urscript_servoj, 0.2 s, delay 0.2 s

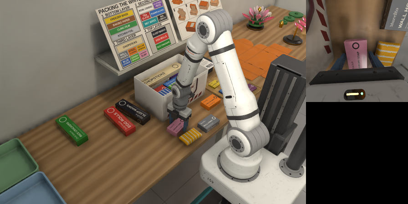R joints 98 30 135 0 15 74, 12 -363 25, 0 0 -100, -14 99 0, 72. Torso joints 481. Base. Camera 741 243 986, -51 -56 -65, -73 68 0
servoj([1.7027, 0.5306, 2.3512, 0.0050, 0.2630, 1.2897])
rq_move(89)
set_torso([0.481])
set_base([0.000, 0.000, 0.0000])

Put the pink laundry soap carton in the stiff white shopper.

servoj([1.7028, 0.5316, 2.3507, 0.0051, 0.2631, 1.2895])
rq_move(135)
set_base([0.000, 0.000, 0.0001])
